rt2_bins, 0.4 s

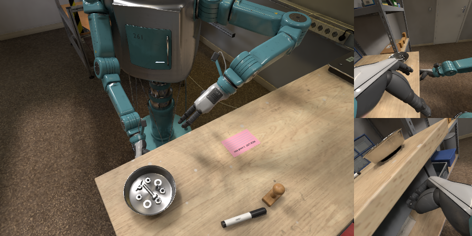R 559 164 49, 13 92 -38, 91 -26 -32, 0, tips 12 44 123, 21 46 124, 6 50 125. L 439 245 270, -24 -45 -86, -93 36 8, 96, tips 15 12 123, 21 -105 125, 4 -106 125. Camera 941 299 784, -66 -13 -74, -22 97 2

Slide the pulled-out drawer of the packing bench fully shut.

0 85 85 138 128 128 128 17 123 63 141 131 186 136 129 177 134 128 128 128 128 128 128 0 128 128 128 128 128 128 128 128 128
